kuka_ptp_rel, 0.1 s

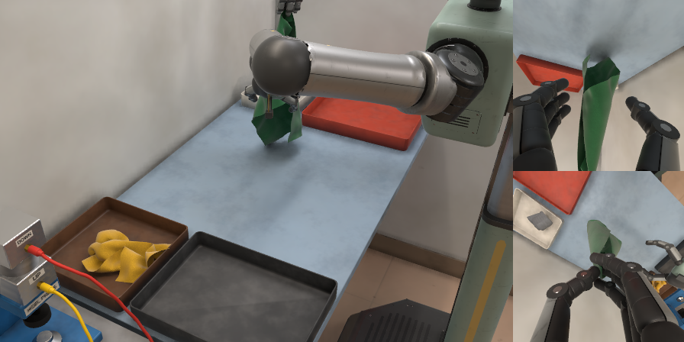R joints 145 10 -133 81 -73 56 21, 564 -127 471, 1 0 -100, -60 80 -1, 0, tips 0 -6 143, 23 -3 144, 0 10 148, -23 -2 144. L joints 115 49 -119 121 -31 8 4, 520 51 283, 22 -64 -74, 95 32 0, 86, tips 0 52 145, 23 -52 147, 0 -52 146, -23 -51 147. Torso joints 779. Base. Camera -25 1227 933, 37 -74 -56, -89 -45 0

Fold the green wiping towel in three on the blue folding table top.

R: PTP_REL {A1 -0.08, A2 0.11, A3 0.11, A4 0.18, A5 0.07, A6 -0.19, A7 0.17}
L: PTP_REL {A1 -0.85, A2 -1.27, A3 0.10, A4 0.63, A5 1.04, A6 -3.03, A7 1.94}
L: GRIP(84.0)
L: SET_thumb({thumb_x 0.0, thumb_y 3.4, thumb_z 0.5})
SET_torso({t1 1.1})
